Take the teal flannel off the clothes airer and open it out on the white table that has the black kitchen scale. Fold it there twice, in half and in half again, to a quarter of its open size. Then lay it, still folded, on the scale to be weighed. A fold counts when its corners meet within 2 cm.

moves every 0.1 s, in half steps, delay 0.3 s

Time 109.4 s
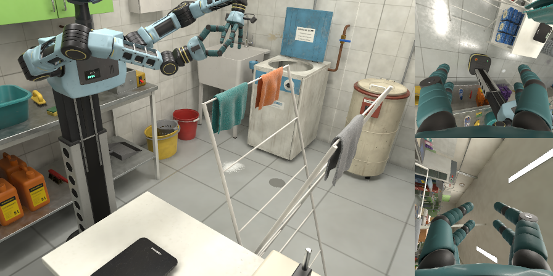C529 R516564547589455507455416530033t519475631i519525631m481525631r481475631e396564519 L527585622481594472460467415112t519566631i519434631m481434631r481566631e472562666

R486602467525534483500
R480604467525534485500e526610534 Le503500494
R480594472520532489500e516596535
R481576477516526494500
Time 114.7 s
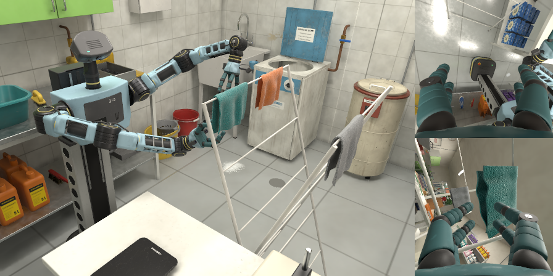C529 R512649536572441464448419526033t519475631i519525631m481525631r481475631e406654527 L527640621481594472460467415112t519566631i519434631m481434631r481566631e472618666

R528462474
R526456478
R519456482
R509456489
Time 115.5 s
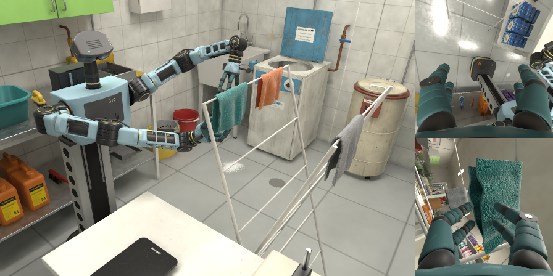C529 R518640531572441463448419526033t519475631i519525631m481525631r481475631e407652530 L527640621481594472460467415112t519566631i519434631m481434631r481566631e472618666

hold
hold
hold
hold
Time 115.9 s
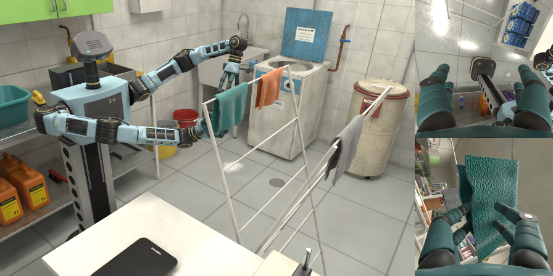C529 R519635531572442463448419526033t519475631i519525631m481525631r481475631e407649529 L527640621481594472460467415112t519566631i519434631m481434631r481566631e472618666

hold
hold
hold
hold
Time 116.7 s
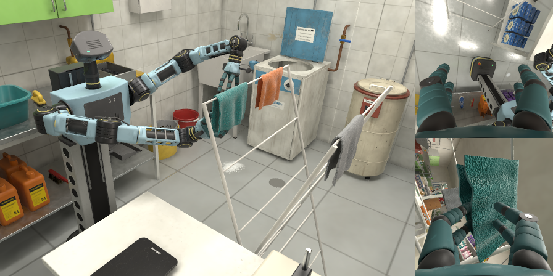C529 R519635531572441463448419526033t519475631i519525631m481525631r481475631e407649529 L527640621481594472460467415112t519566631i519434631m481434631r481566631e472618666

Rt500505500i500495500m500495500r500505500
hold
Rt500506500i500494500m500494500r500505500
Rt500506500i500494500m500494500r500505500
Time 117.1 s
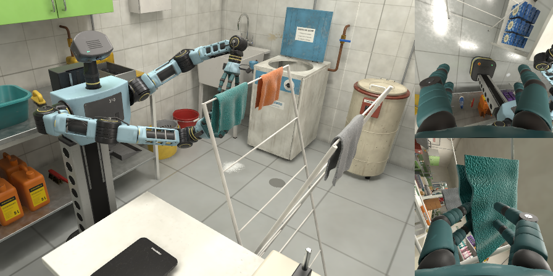C529 R519635531572441463448419526032t519476631i519524631m481524631r481476631e407649529 L527640621481594472460467415112t519566631i519434631m481434631r481566631e472618666

Rt500506500i500495500m500495500r500505500
Rt500506500i500495500m500495500r500505500
Rt500506500i500495500m500494500r500505500
Rt500506500i500495500m500495500r500505500
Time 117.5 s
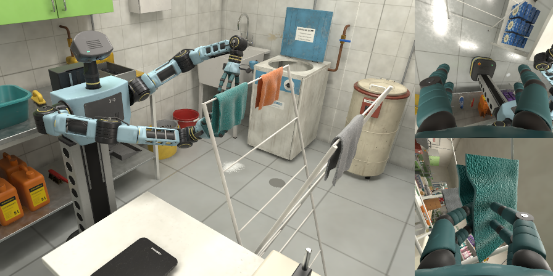C529 R519635531572441463448419526019t519483631i519518631m481518631r481482631e407649529 L527640621481594472460467415112t519566631i519434631m481434631r481566631e472618666

Rt500506500i500495500m500494500r500505500
Rt500506500i500494500m500494500r500505500
Rt500506500i500494500m500494500r500505500
Rt500506500i500494500m500494500r500506500
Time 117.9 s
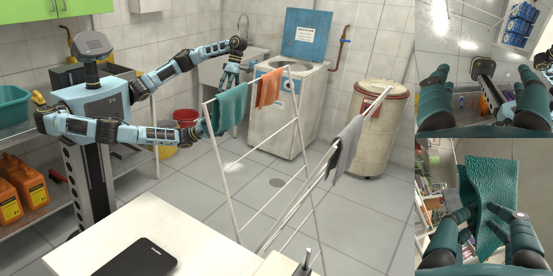C529 R519635531572441463448419526005t519491631i519512631m481511631r481488631e407649529 L527640621481594472460467415112t519566631i519434631m481434631r481566631e472618666

Rt500506499i500492499m500493499r500507499
Rt500503498i500496498m500492499r500508499
Rt500506498i500493498m500494498r500505498
Rt500511496i500487495m500488495r500512495
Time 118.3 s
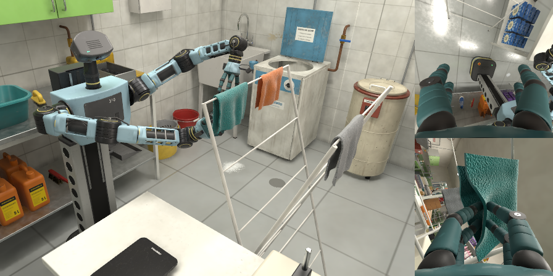C529 R519635531572441464448419526002t519493633i519511633m481509633r481490633e407649529 L527640621481594472460467415112t519566631i519434631m481434631r481566631e472618666

Rt500515494i500481492m500482491r500518491
Rt500517492i500477489m500479489r500522489
hold
Rm500479489
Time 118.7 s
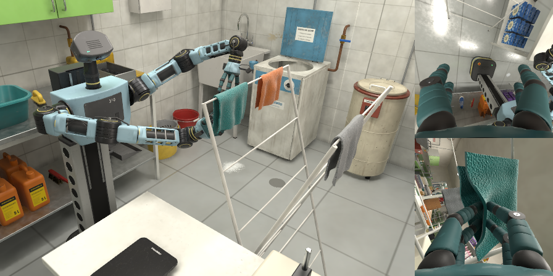C529 R519635531572441464448419526001t519493633i519511633m481508633r481490633e407649529 L527640621481594472460467415112t519566631i519434631m481434631r481566631e472618666

hold
hold
hold
hold
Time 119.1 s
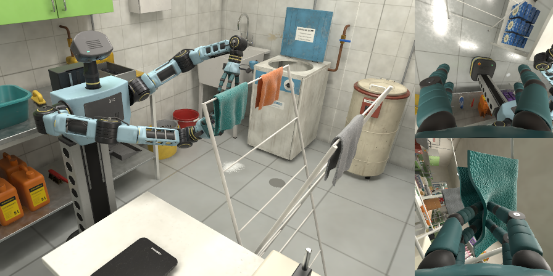C529 R519635531572441464448419526001t519494633i519511633m481508633r481490633e407649529 L527640621481594472460467415112t519566631i519434631m481434631r481566631e472618666

Ri500476488
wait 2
R491496503501500504500
R486494508503498509500
R474488516508496517500e485464460
R462482524512494525500e475450447
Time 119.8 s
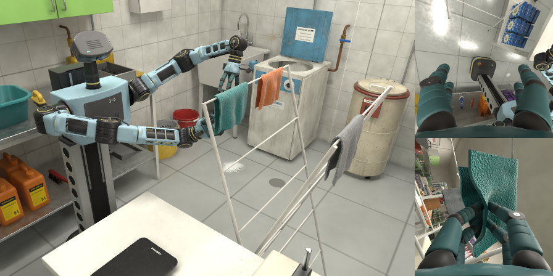C529 R519635531572441464448419526001t519494633i519511634m481508633r481490633e407649529 L527640621481594472460467415112t519566631i519434631m481434631r481566631e472618666

R452474531514492533500e466436439
R448470538517490539500
R445470540518488543500
R445472543518488543500
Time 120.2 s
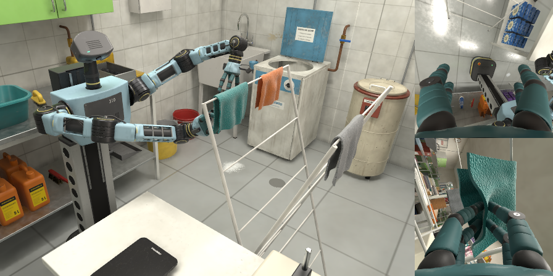C529 R516635533577449463454414523001t519494633i519511634m481508633r481490633e405644523 L527640621481594472460467415112t519566631i519434631m481434631r481566631e472618666

R445480540518490543500e466448469
R446492539520492545500e470452479
R446512536520496545500
R448530535520498545500
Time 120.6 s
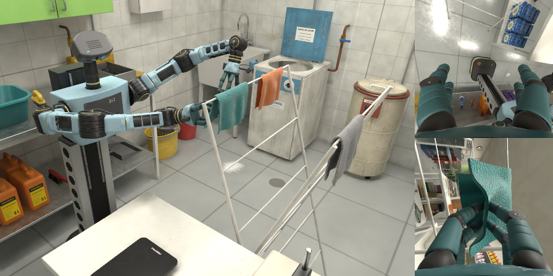C529 R508631539589472464474404511001t519494633i519511634m481508633r481490633e398634513 L527640621481594472460467415112t519566631i519434631m481434631r481566631e472618666

R449544531518502546500
R454552527517504545500
R454554527517504545500
R455558528518504546500e504496507
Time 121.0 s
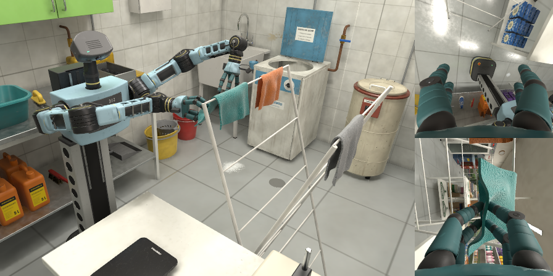C529 R498633546594502465502400499001t519494633i519511633m481508633r481490633e393627510 L527640621481594472460467415112t519566631i519434631m481434631r481566631e472618666

R452558528518504546500
R454560527518506546500
R455556522520508545500
R460556518521510543500
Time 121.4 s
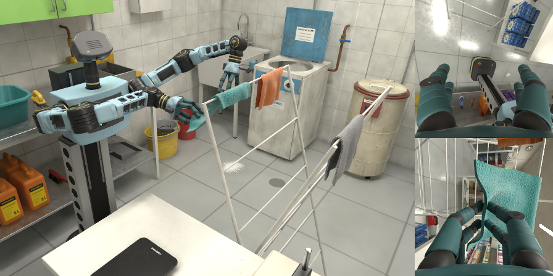C529 R492642550590526465524403491001t519494633i519511633m481508633r481490633e394627510 L527640621481594472460467415112t519566631i519434631m481434631r481566631e472618666

R467550511523516536500
R474544502521522532500
R482536492523530528500
R486532485523536525500
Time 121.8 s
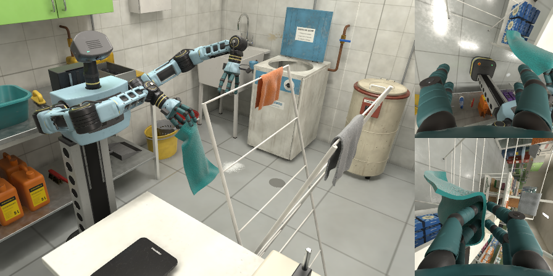C529 R485652554579551466547414479001t519494633i519511633m481507632r481489633e395628512 L527640621481594472460467415112t519566631i519434631m481434631r481566631e472618666

R489530480523538522500e517508525
R489530480523540519500
R491530478523540519500
R491530478523540519500
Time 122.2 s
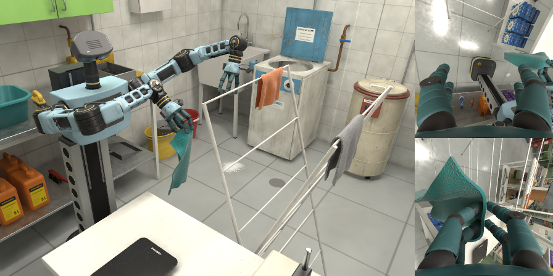C529 R481660553563568463556427461001t519493633i519510633m481507632r481489634e398631515 L527640621481594472460467415112t519566631i519434631m481434631r481566631e472618666

R491532478522538521500
R491532478522538521500
R492532480522538521500
R491530478523538519500
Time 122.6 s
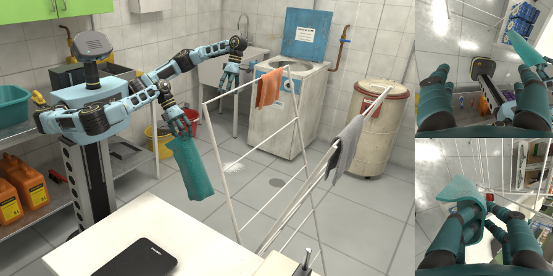C529 R480666549543581461551442437001t518493633i519510633m481507632r481489634e401633519 L527640621481594472460467415112t519566631i519434631m481434631r481566631e472618666

R491530478523538519500
R490530477522540518500i500478489
R488530473522542515500
R487530471519542512500
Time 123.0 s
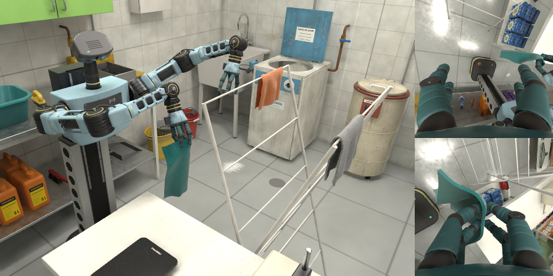C529 R479671546527589463543455422001t518493633i519510633m481507632r481489634e403636522 L527640621481594472460467415112t519566631i519434631m481434631r481566631e472618666

R484530465517544506500
R482530462514546501500
R482530460513546499500e492516477
R482528462511544498500
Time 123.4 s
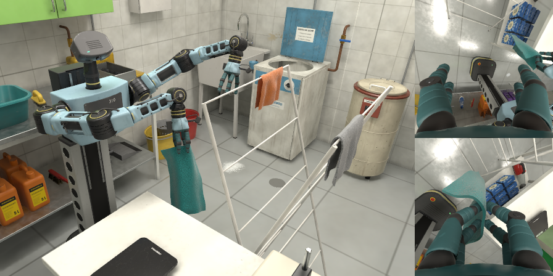C529 R477677542510595471527470409000t518493633i519510633m481507632r481489634e405639523 L527640621481594472460467415112t519566631i519434631m481434631r481566631e472618666

R483528461511546498500
R480528461511546498500
R482530460513548499500
R480530458513548499500
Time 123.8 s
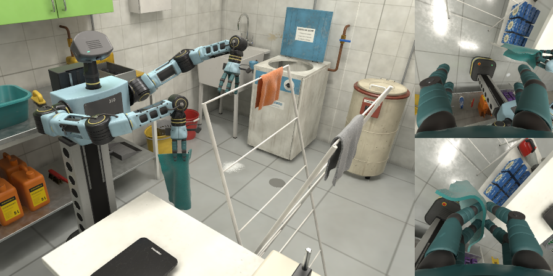C529 R474682535502598478499478402000t518493633i519510633m481507632r481489634e403643518 L527640621481594472460467415112t519566631i519434631m481434631r481566631e472618666

R480532458513548499500
R479530457511548498500
R479532457511546498500
R475532455511544498500
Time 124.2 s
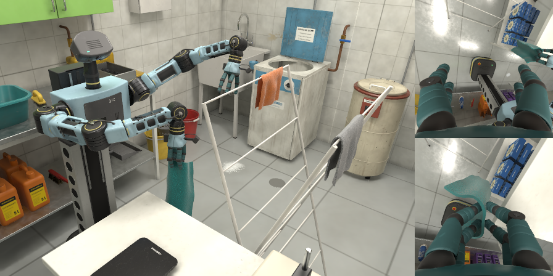C529 R472687530498599484476484404000t518493633i519510633m481507632r481489634e401646515 L527640621481594472460467415112t519566631i519434631m481434631r481566631e472618666

R473534454510538496500
R472534455510532496500e466520460
R475528464507522496500e469516466
R478520471504514499500
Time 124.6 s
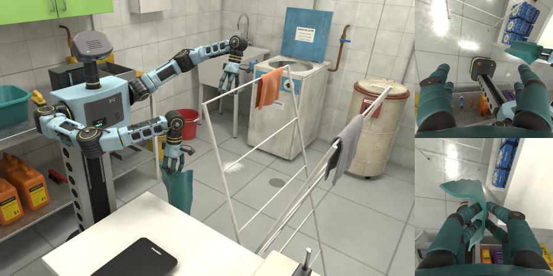C529 R468693522496600493448492415000t518493633i519510633m481507632r481489634e396652508 L527640621481594472460467415112t519566631i519434631m481434631r481566631e472618666

R485510484
hold
hold
R497500500
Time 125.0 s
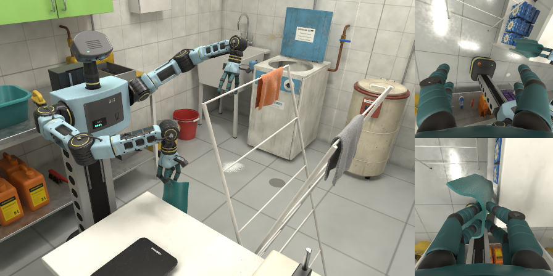C529 R465698516497600497438496421000t518493633i519510633m481507632r481489634e392654503 L527640621481594472460467415112t519566631i519434631m481434631r481566631e472618666

hold
hold
hold
hold
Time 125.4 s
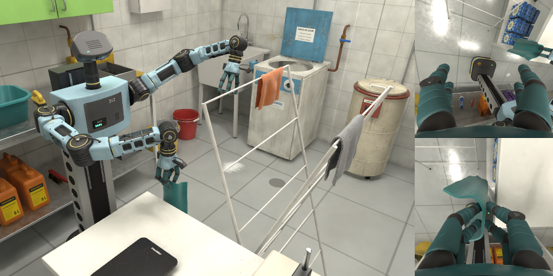C529 R465698515497600497438496422000t518493633i519510633m481507632r481489634e391654503 L527640621481594472460467415112t519566631i519434631m481434631r481566631e472618666

R499498501
hold
hold
hold
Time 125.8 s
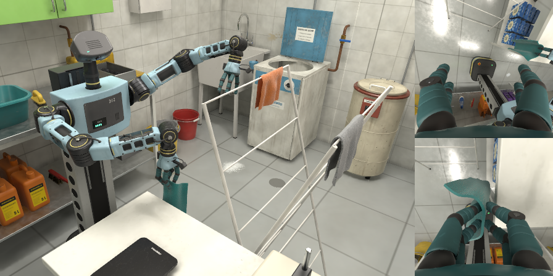C529 R465698515497600497438496422000t518493633i519510633m481507632r481489634e391655503 L527640621481594472460467415112t519566631i519434631m481434631r481566631e472618666

hold
hold
hold
hold
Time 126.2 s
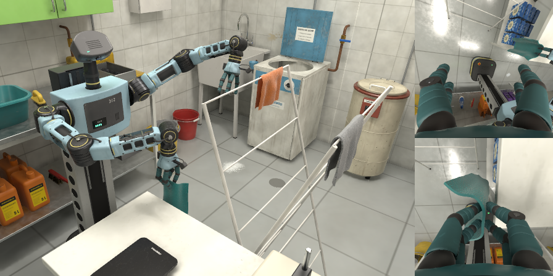C529 R465698516497600497438496422000t518493633i519510633m481507632r481489634e392654503 L527640621481594472460467415112t519566631i519434631m481434631r481566631e472618666

hold
hold
R493502495
R486508488
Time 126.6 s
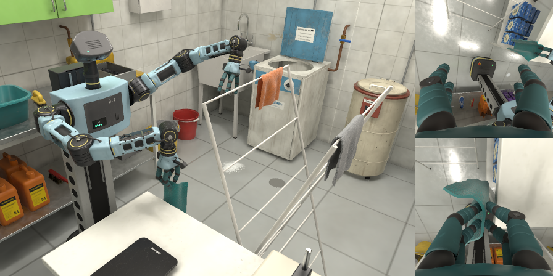C529 R465698516497600497438496422000t518493633i519510633m481507632r481489634e392654503 L527640621481594472460467415112t519566631i519434631m481434631r481566631e472618666

R474516475499500501500
R460522460
R447524443503500497500
R437522433507500493500
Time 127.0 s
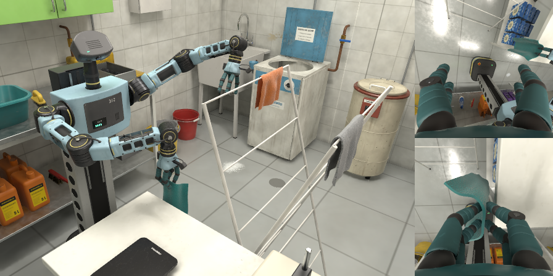C529 R464699515497600497438496422000t518493633i519510633m481507632r481489634e391655502 L527640621481594472460467415112t519566631i519434631m481434631r481566631e472618666

R431518422513500488500
R430514418517500487500
R430512415519500485500
R428510414519500485500e405508460
